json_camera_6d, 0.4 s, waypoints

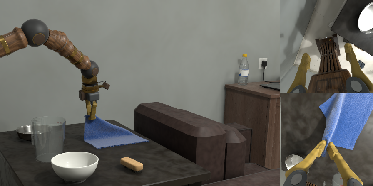R -203 95 1698, -2 90 43, 48 39 -79, 5. L -700 -37 1727, -3 98 18, 96 8 -26, 100. Camera 1253, 2 -98 -19
{"right": {"position": [-0.203, 0.095, 1.698], "rotation": [0.878, -0.187, 0.441, 0.478, 0.389, -0.787], "gripper": 0.005}, "left": {"position": [-0.700, -0.037, 1.727], "rotation": [0.274, -0.170, 0.947, 0.961, 0.077, -0.264], "gripper": 0.100}}

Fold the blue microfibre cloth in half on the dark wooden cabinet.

{"right": {"position": [-0.189, 0.115, 1.671], "rotation": [0.874, -0.158, 0.460, 0.477, 0.463, -0.747], "gripper": 0.007}, "left": {"position": [-0.700, -0.037, 1.728], "rotation": [0.274, -0.172, 0.946, 0.961, 0.076, -0.264], "gripper": 0.100}}
